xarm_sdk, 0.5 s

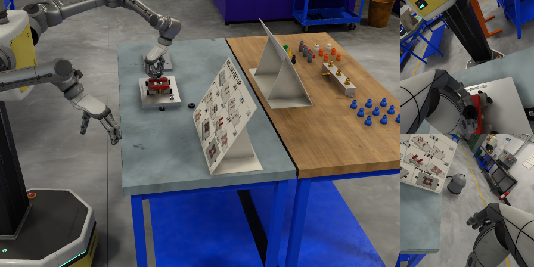R 503 -447 213, 0 0 -100, 94 -34 0, 104, tips 9 -10 133, 25 112 135, 6 113 135, -11 113 131. L 614 248 91, 16 10 -98, 81 56 19, 20, tips 15 -31 134, 25 -68 135, 6 -67 134, -11 -43 66. Base. Camera 844 -1717 1035, -1 84 -54, 100 2 0
right.set_servo_cartesian([502.6, -447.4, 212.7, -179.9, -0.2, 70.0])
right.set_gripper_position(850)
right.move_thumb(8.8, -9.9, 133.1)
right.move_index(24.9, 112.3, 134.9)
right.move_middle(6.5, 112.7, 135.3)
right.move_ring(-11.4, 113.1, 131.3)
left.set_servo_cartesian([614.0, 248.3, 90.5, 169.2, 0.4, 124.8])
left.set_gripper_position(166)
left.move_thumb(15.3, -30.9, 133.9)
left.move_index(25.2, -68.1, 134.5)
left.move_middle(5.9, -66.6, 134.1)
left.move_ring(-10.5, -43.4, 65.6)
base.move(0.0, 0.0, 0.0)

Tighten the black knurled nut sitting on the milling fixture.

right.set_servo_cartesian([502.1, -448.9, 212.2, -179.9, -0.3, 70.0])
left.set_servo_cartesian([612.0, 249.2, 91.5, 169.1, 0.1, 68.0])
left.set_gripper_position(4)
left.move_thumb(18.4, -66.0, 118.9)
left.move_index(22.6, -50.3, 128.7)
left.move_middle(6.5, -55.9, 129.8)
left.move_ring(-10.5, -45.2, 60.7)
base.move(0.0, -0.2, 0.0)
